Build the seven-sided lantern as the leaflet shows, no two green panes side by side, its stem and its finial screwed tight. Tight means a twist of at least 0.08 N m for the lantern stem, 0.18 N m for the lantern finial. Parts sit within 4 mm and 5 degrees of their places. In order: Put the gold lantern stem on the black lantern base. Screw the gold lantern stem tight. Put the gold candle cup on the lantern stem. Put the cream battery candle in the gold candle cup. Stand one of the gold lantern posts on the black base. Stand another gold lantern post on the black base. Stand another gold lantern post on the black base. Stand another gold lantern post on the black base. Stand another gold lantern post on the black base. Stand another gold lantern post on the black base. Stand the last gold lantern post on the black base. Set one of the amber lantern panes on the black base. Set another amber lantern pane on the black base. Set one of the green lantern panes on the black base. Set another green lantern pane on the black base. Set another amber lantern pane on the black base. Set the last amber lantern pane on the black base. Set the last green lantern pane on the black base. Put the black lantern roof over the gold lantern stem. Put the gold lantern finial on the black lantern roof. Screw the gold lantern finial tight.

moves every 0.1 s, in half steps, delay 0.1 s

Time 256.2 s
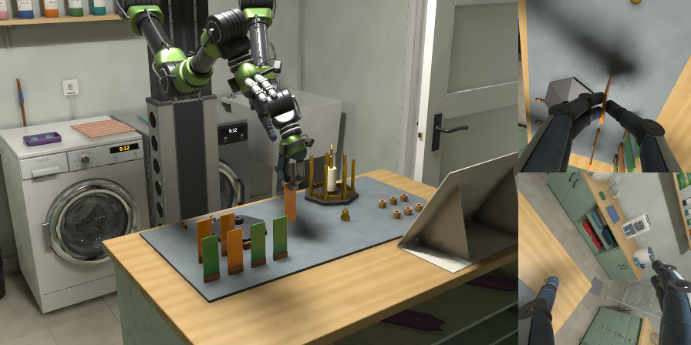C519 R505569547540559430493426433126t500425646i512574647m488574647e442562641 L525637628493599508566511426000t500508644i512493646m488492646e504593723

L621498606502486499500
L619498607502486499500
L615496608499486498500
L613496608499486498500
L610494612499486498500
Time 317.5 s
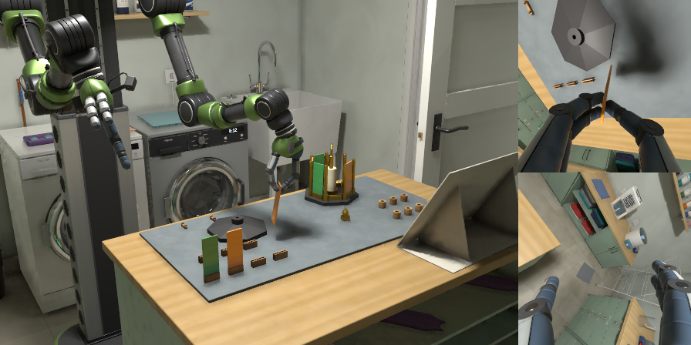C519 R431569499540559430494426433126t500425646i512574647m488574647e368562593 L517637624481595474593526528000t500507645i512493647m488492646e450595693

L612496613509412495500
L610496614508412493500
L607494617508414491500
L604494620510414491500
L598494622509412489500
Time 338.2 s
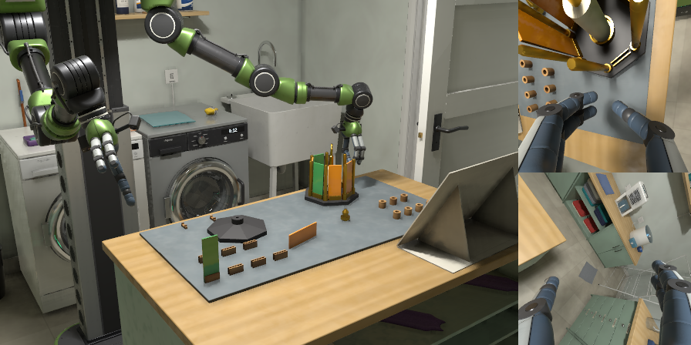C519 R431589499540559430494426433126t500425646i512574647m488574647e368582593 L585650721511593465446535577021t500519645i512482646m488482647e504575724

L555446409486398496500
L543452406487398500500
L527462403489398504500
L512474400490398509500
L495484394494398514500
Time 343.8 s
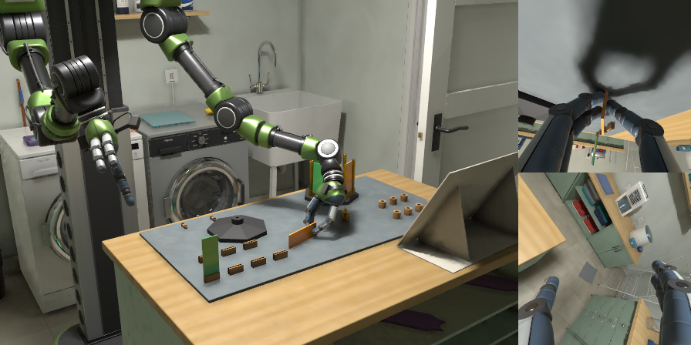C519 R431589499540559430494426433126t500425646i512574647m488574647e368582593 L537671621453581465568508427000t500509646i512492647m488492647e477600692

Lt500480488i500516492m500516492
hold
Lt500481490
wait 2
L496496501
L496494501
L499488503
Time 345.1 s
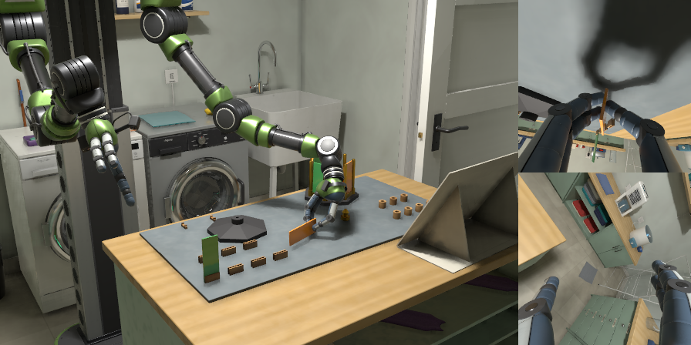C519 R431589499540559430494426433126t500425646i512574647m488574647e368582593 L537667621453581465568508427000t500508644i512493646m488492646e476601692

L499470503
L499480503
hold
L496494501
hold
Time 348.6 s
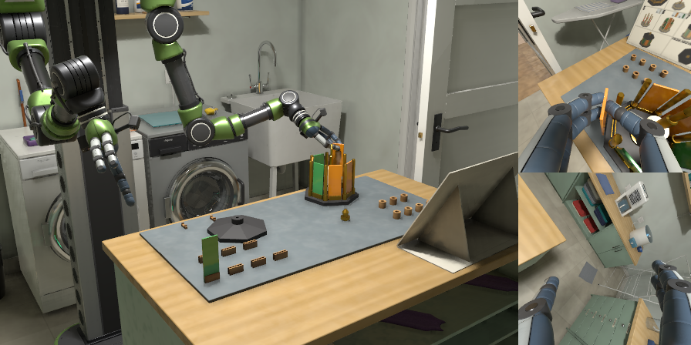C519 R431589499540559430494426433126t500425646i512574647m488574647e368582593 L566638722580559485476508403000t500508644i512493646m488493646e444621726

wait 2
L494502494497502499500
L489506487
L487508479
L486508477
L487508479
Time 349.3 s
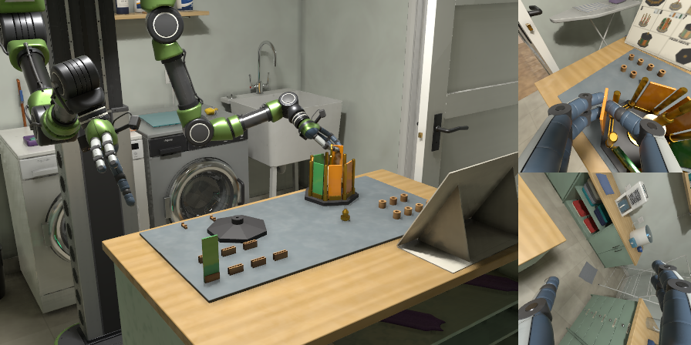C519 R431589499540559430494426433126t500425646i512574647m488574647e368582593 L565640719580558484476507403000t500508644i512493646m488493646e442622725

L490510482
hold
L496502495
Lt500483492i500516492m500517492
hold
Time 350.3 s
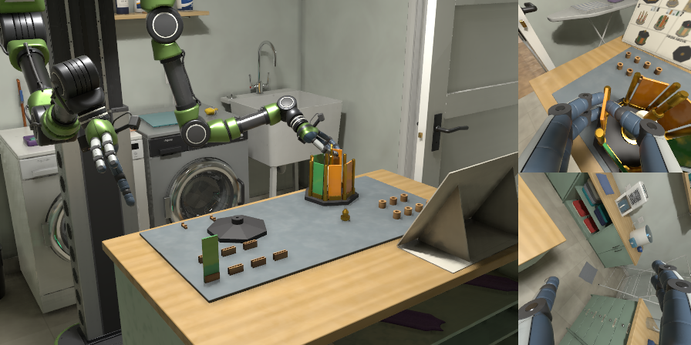C519 R431589499540559430494426433126t500425646i512574647m488574647e368582593 L564643716580558484476507403000t500508645i512493646m488493646e440622724

L498520501
L498522501
hold
L496508501
L496502501
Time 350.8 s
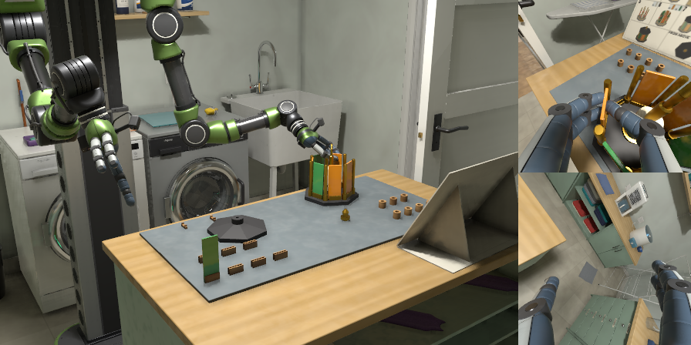C519 R431589499540559430494426433126t500425646i512574647m488574647e368582593 L564646716580558484476507403000t500508645i512493646m488493646e440622724

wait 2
Lt500487494i500512494m500513494
Lt500495498i500504498m500504498
Lt500501500i500499500m500499500
Lt500502500i500498500m500498500
Lt500503500i500497500m500497500
Lt500504500i500496500m500496500
Lt500510500i500492500m500491500
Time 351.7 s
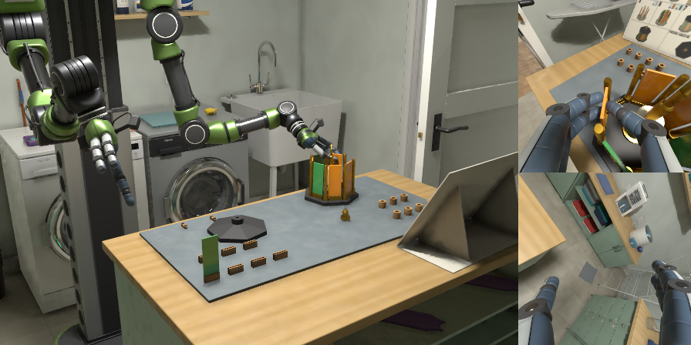C519 R431589499540559430494426433126t500425646i512574647m488574647e368582593 L564647716580558484476507403006t500512645i512489646m488489647e440622724

Lt500508500i500492500
hold
hold
hold
L498496501
hold
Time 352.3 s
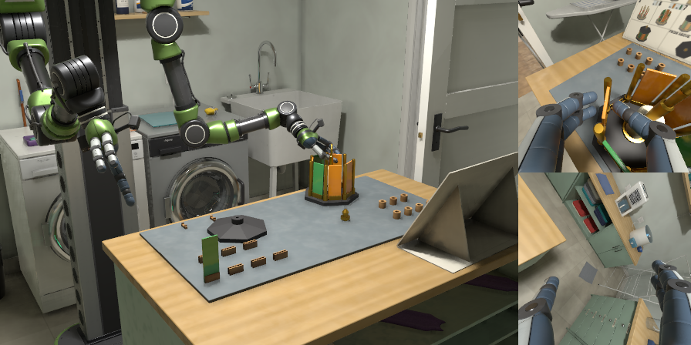C519 R431589499540559430494426433126t500425646i512574647m488574647e368582593 L564646716580558484476507403021t500520645i512481646m488481647e440622724

L496494501
L496488501
L496464501
L497436503501502497500
L499408503503514489500
L500392500508530479500
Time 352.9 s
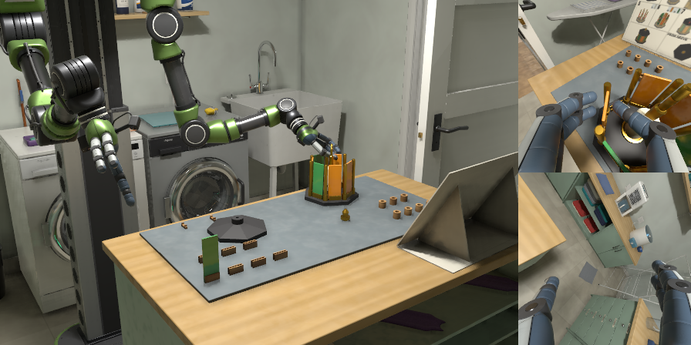C519 R431589499540559430494426433126t500425646i512574647m488574647e368582593 L564638717581557483474508404021t500520645i512481646m488481647e441622725

L501394477515550463500
L499406446522566451500
L496434411528574443500
L491458383528578438500
L483484363528578436500
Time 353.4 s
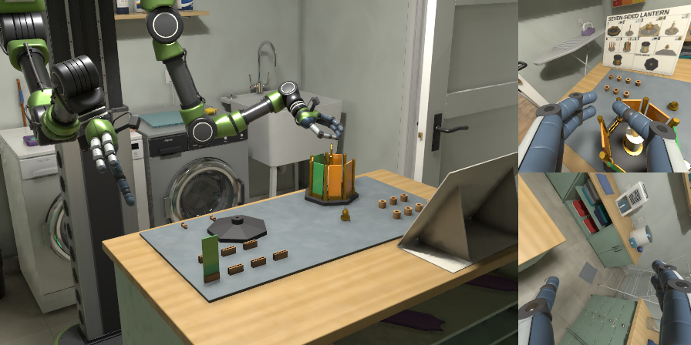C519 R431589499540559430494426433126t500425646i512574647m488574647e368582593 L564622707583538458446532422022t500520645i512481646m488481647e448620726

L475500352528580436500
L465510347525580435500
L458516343525580435500
L451522343525580435500
L443524344523580436500
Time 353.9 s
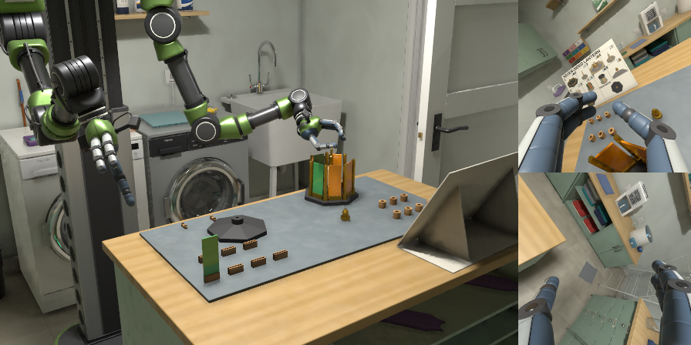C519 R431589499540559430494426433126t500425646i512574647m488574647e368582593 L558623672557515419439574471022t500520645i512481646m488481647e452619721

L436524346523580436500
L430526350521580436500
L425526354521582436500
L422528355522582438500
L416526359520582439500
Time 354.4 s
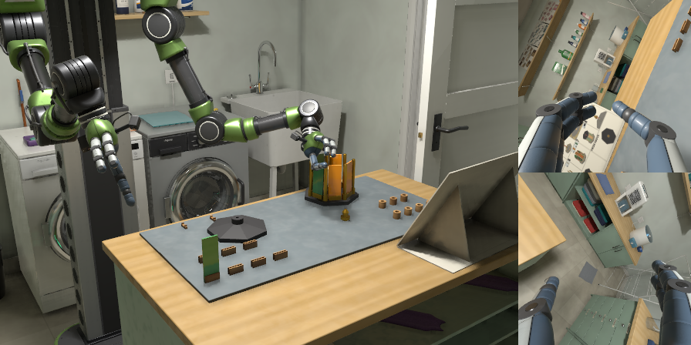C519 R431589499540559430494426433126t500425646i512574647m488574647e368582593 L544628640510514401474596511022t500520645i512481646m488481647e459616712

L411526363520582437500
L409522368518584438500
L409520368518584438500
L406518371516584438500
L402516372516582438500
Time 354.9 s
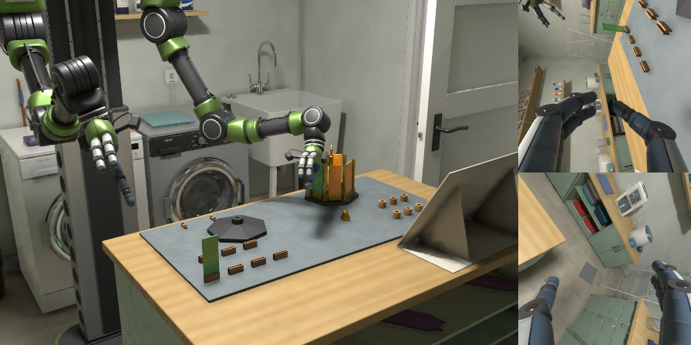C519 R431589499540559430494426433126t500425646i512574647m488574647e368582593 L526634612463533413528593523022t500520645i512481646m488481647e465610697

L395514378516582438500
L392512381516582438500
L391510384514584439500
L390506386512584439500
L389504391511584437500
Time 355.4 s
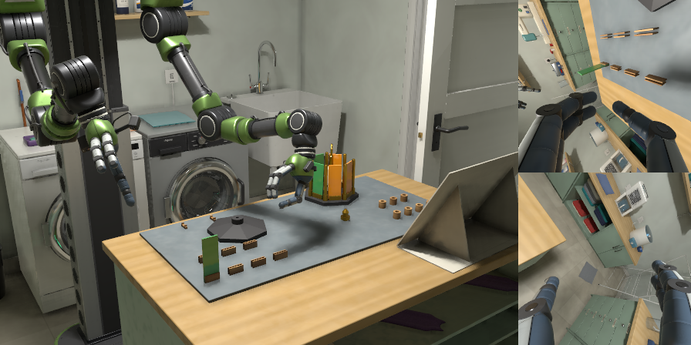C519 R431589499540559430494426433126t500425646i512574647m488574647e368582593 L506638591442559444569572504022t500520645i512481646m488481647e463603678

L386502396511584437500
L387502404509584438500
L387500411509582438500
L390500420509582438500
L396498426509582438500
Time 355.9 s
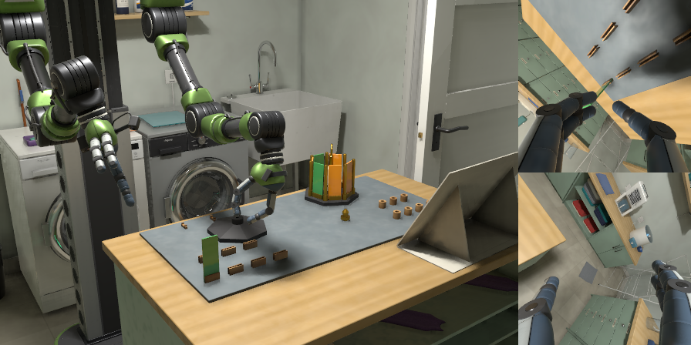C519 R431589499540559430494426433126t500425646i512574647m488574647e368582593 L482639569455588487583536457022t500520645i512481646m488481647e452596660

L406498438507584439500
L420500448506580441500
L440512465505566452500
L460524479505548465500
L477540493503528478500
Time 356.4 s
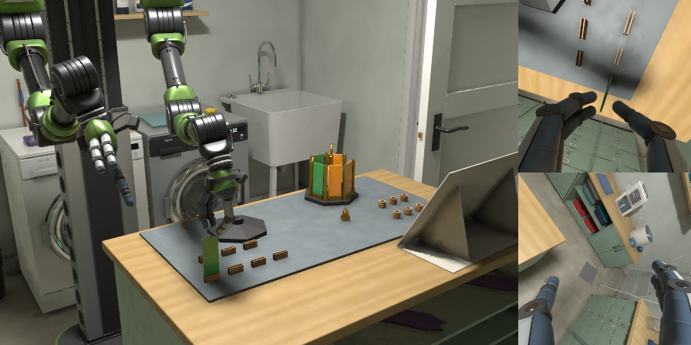C519 R430589499540559430494426433126t500425646i512574647m488574647e368582593 L468641559488599506561513422022t500520645i512481646m488481647e440593652

L489552504
L496542506
hold
L499508504498500501500
L499502504
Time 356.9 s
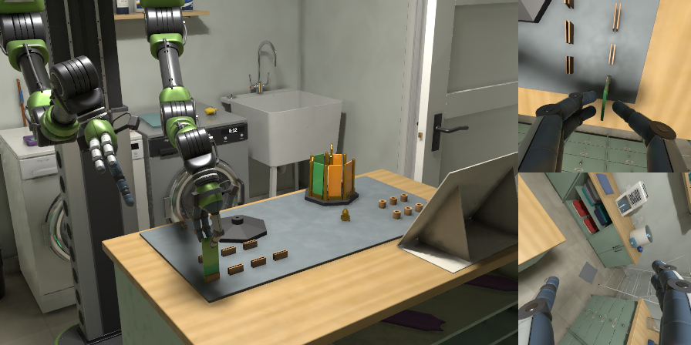C519 R431589499540559430494426433126t500425646i512574647m488574647e368582593 L467648558495600508555509417022t500520645i512481646m488481647e438594653

hold
hold
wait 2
L503498503
hold
hold
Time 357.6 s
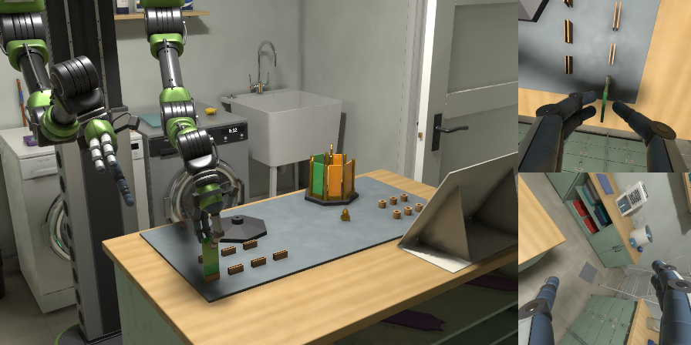C519 R431589499540559430494426433126t500425646i512574647m488574647e368582593 L467649559495600508555509417022t500520645i512481646m488481647e438594653

hold
Lt500497501i500504500m500504500
Lt500496501m500505500
Lt500496500i500504500m500505500
Lt500494500i500505500m500505500
Lt500494500m500505500
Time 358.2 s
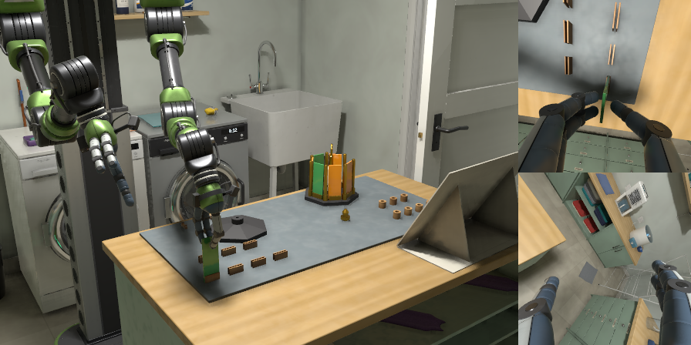C519 R431589499540559430494426433126t500425646i512574647m488574647e368582593 L467649559495600508555509417013t500516646i512485646m488486647e438594653

Lt500495500i500505500m500505500
Lt500495500i500505500m500505500
Lt500495500i500505500m500505500
Lt500499500i500505500m500501500
Lt500496498i500503499m500504498
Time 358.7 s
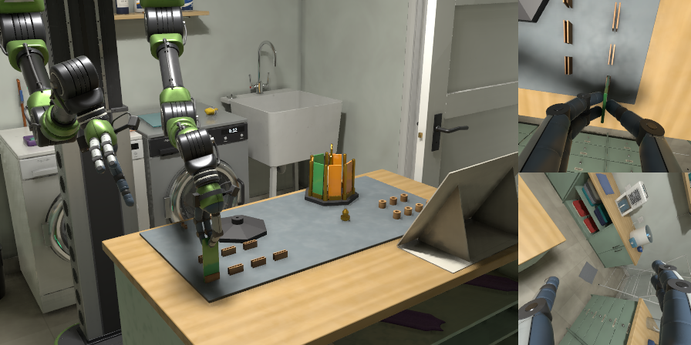C519 R431589499540559430494426433126t500425646i512574647m488574647e368582593 L467649559495600508555509417001t500510646i512491647m488491647e438594653

Lt500488494i500508496m500510495
L499494504t500480489i500513493m500515492
L499488504t500479488i500515492m500517492
L499478504
L499468504
L499458503t500481490
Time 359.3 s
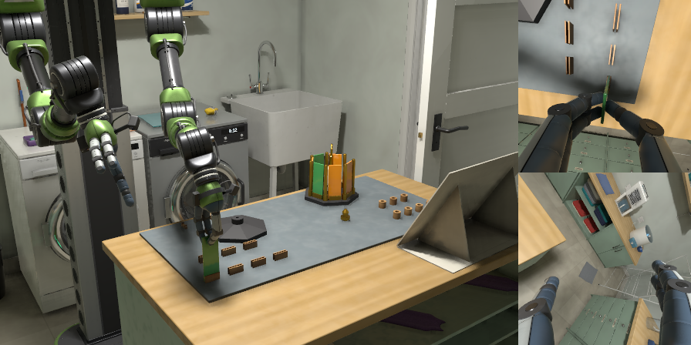C519 R431589499540559430494426433126t500425646i512574647m488574647e368582593 L467646559495600508555509417000t500507645i512492646m488492646e438594653

L499456503
L498464501
hold
hold
hold
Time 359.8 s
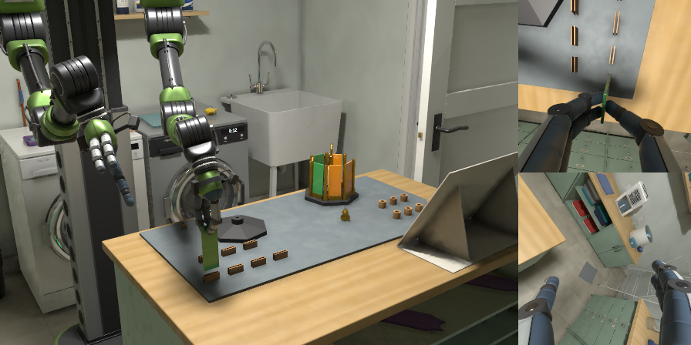C519 R431589499540559430494426433126t500425646i512574647m488574647e368582593 L467640559495600508555509417000t500507645i512492646m488492646e438594653

hold
L526496515500494500500
L556492530500488500500
L596488549500480500500
L620486564502476499500
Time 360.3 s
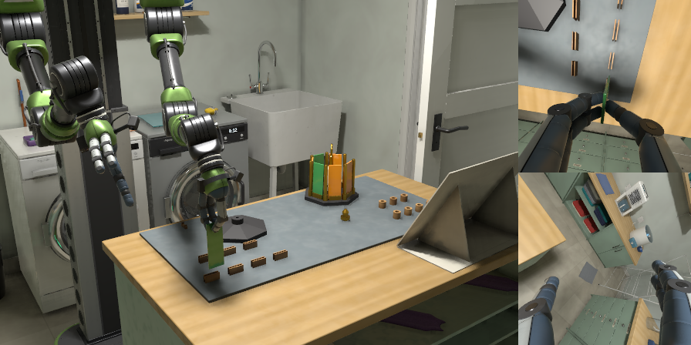C519 R430589499540559430494426433126t500425646i512574647m488574647e368582593 L474640562495600508559509420000t500507645i512492646m488492646e441595654

L637486573502472499500
L642488580502470499500
L645492583500468500500
L644494588500468500500
L640498595499468498500
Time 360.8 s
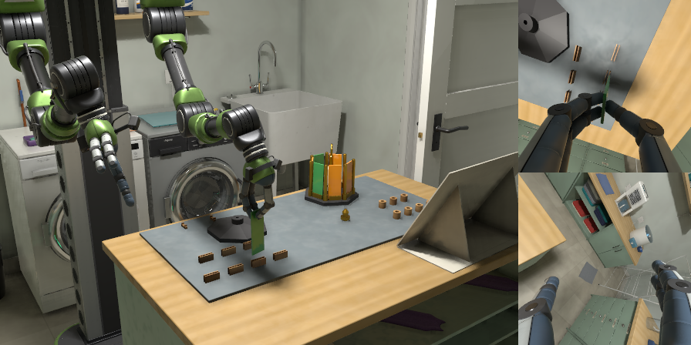C519 R431589499540559430494426433126t500425646i512574647m488574647e368582593 L505638580493600507576510436000t500507645i512492646m488492646e452596661

L636500603499468498500
L634500608499468498500
L633498611499468498500
L628494616499468498500
L623492620499468498500
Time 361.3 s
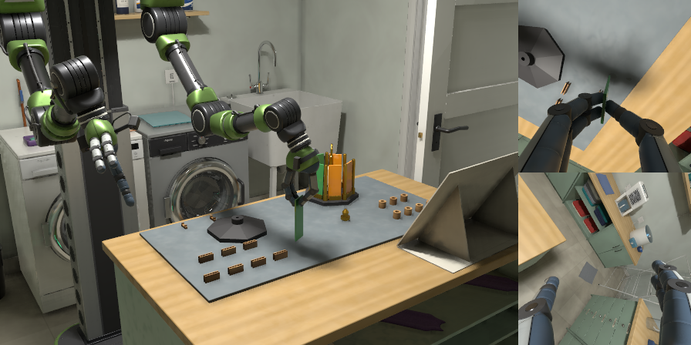C519 R431589499540559430494426433126t500425646i512574647m488574647e368582593 L532638602492600504589509455000t500507645i512492646m488492646e463598670

L618488626499468498500
L615486629499468498500
L611486634499468496500
L605484636499470496500
L597484639499470496500
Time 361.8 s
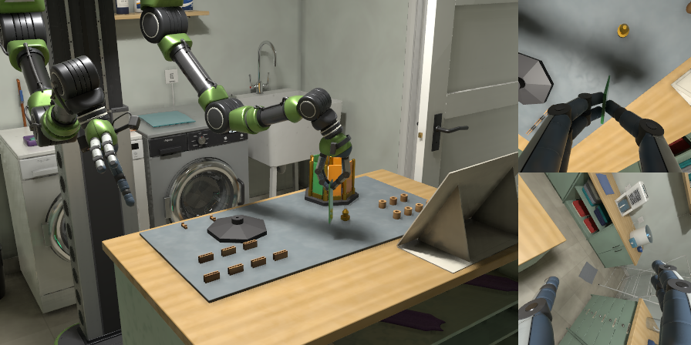C519 R431589499540559430494426433126t500425646i512574647m488574647e368582593 L555635628493600502597507475000t500507645i512492646m488492646e473598681

L592484641499472496500
L588488642501472496500
L582492644501474496500
L578496645503474495500
L573500647501476496500
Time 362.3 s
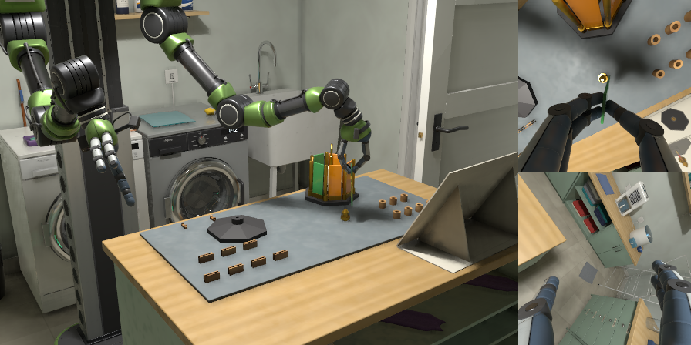C519 R431589499540559430494426433126t500425646i512574647m488574647e368582593 L572634655495600500600505492000t500507645i512492646m488492646e480597692

L568502650501476496500
L563504654501476497500
L555504657501474497500
L545502660501470502500
L524504658499466504500
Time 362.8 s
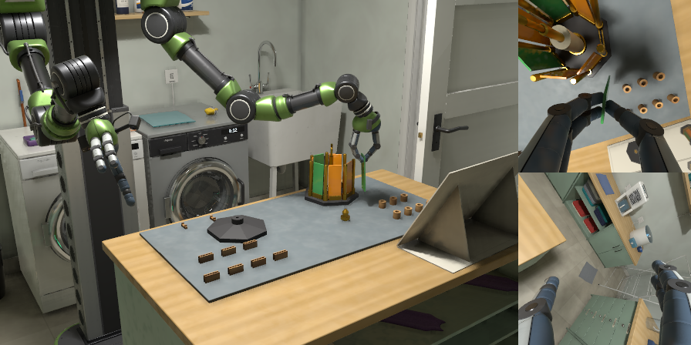C519 R431589499540559430494426433126t500425646i512574647m488574647e368582593 L584635686496600500599504510000t500507645i512492646m488492646e486596704

L504506648501464508500
L481512611501468508500
L468514569501476508500
L471512533
L481504512501492502500
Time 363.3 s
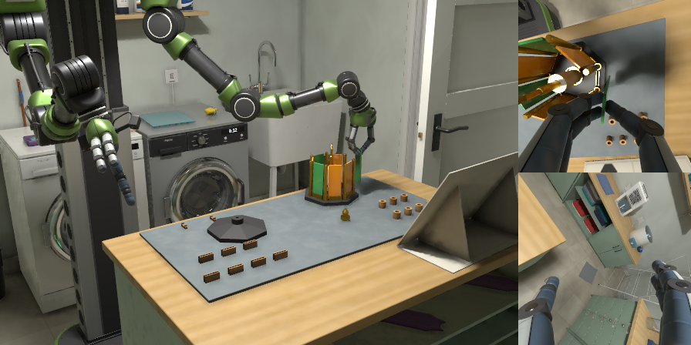C519 R431589499540559430494426433126t500425646i512574647m488574647e368582593 L582638707491600498595510530000t500507645i512492646m488492646e486598713

Lt500482491i500516492
L494498502
hold
hold
L487498500498500501500
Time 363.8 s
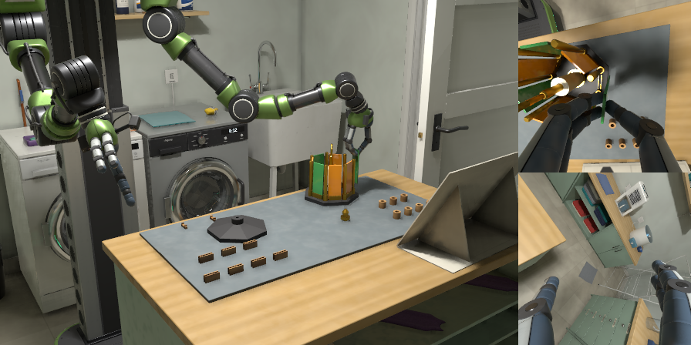C519 R431589499540559430494426433126t500425646i512574647m488574647e368582593 L581638708491600498594510532000t500507645i512492646m488492646e486598713

L480500496
L473502494
L473504494
L475506493
L478508497
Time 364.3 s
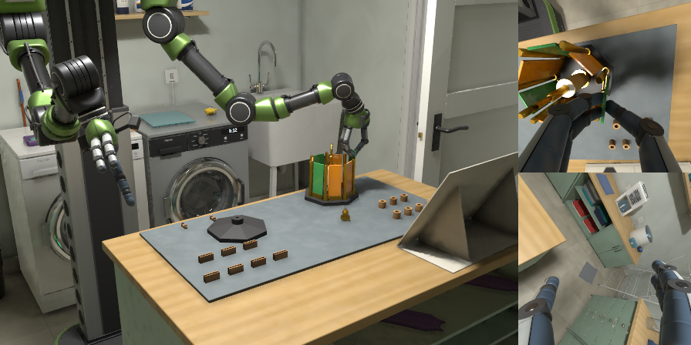C519 R431589499540559430494426433126t500425646i512574647m488574647e368582593 L577639706490599497594510532000t500507645i512492646m488492646e482601713

L484504497
hold
hold
hold
hold
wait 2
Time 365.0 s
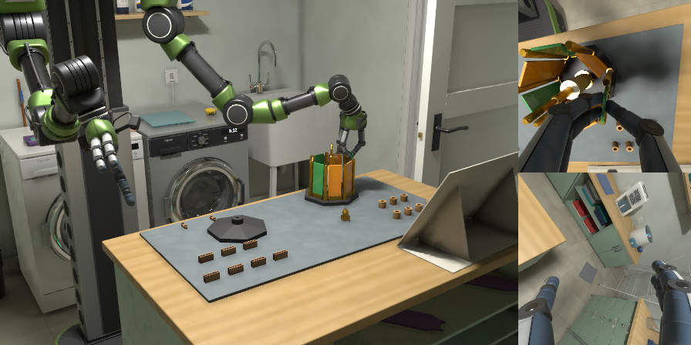C519 R431589499540559430494426433126t500425646i512574647m488574647e368582593 L576640706490599497594510532000t500507645i512492646m488492646e481602713

L494498500
hold
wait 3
L497502499
L497506497
L497514497
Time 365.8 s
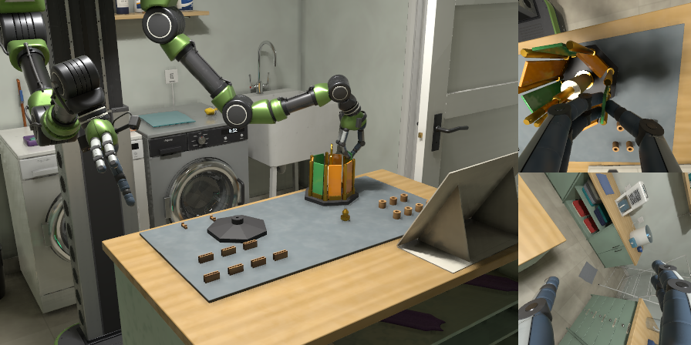C519 R431589499540559430494426433126t500425646i512574647m488574647e368582593 L576640705490600497594510532000t500507645i512492646m488492646e480602713

L496520499
L496528501
L495534504
L496534506t500481489i500514493
hold
